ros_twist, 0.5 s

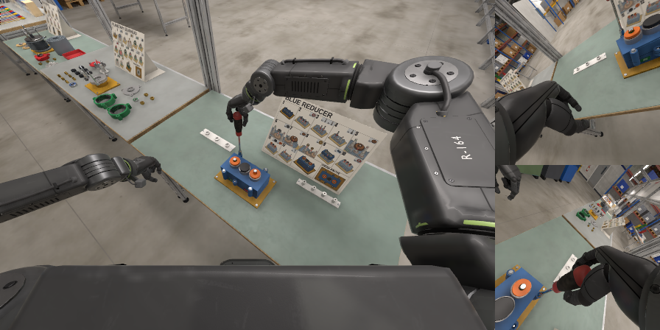R 588 34 1145, -1 -2 -100, 57 82 -2, 38, tips 12 13 105, 20 64 106, 5 64 106, -8 35 51, -18 33 47. L 421 323 1043, 0 0 -100, -99 17 0, 10, tips 13 -24 105, 13 -56 106, 5 -37 62, -9 -34 55, -18 -33 50. Base. Head 0 56. Camera 125 1 1551, 56 0 -83, 0 -100 0

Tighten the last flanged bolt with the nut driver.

right_twist: {linear: {x: 0.001, y: 0.003, z: 0.001}, angular: {x: 0.01, y: -0.01, z: 1.20}}
right_gripper: {position: 0.037}
right_thumb: {thumb_x: 0.002, thumb_y: 0.002, thumb_z: 0.000}
right_index: {index_x: 0.000, index_y: 0.000, index_z: 0.000}
right_middle: {middle_x: 0.000, middle_y: 0.000, middle_z: 0.000}
right_ring: {ring_x: 0.000, ring_y: 0.000, ring_z: 0.005}
right_little: {little_x: 0.002, little_y: -0.001, little_z: 0.003}
left_twist: {linear: {x: 0.000, y: 0.001, z: 0.000}, angular: {x: 0.00, y: 0.00, z: 0.00}}
left_gripper: {position: 0.010}
left_thumb: {thumb_x: 0.000, thumb_y: 0.000, thumb_z: 0.000}
left_index: {index_x: 0.000, index_y: 0.000, index_z: 0.000}
left_middle: {middle_x: 0.000, middle_y: 0.000, middle_z: 0.000}
left_ring: {ring_x: 0.000, ring_y: 0.000, ring_z: 0.000}
left_little: {little_x: 0.000, little_y: 0.000, little_z: 0.000}
cmd_vel: {linear: {x: 0.000, y: 0.000}, angular: {z: 0.000}}
head: {pan: 0.00, tilt: 0.00}
